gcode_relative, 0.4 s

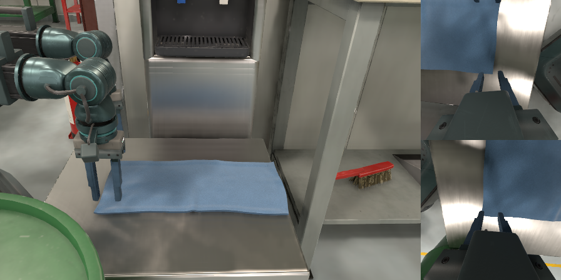R 299 -487 470, -2 2 -100, 70 -71 -3, 32. L 397 -359 475, -6 -19 -98, -82 58 -6, 32. Camera 56 -971 909, 64 57 -52, 68 -74 3

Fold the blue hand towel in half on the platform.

T2 G91 G1 X3.5 Y-15.3 Z-4.1 A7.3 B-2.6 C-6.7 S32.4
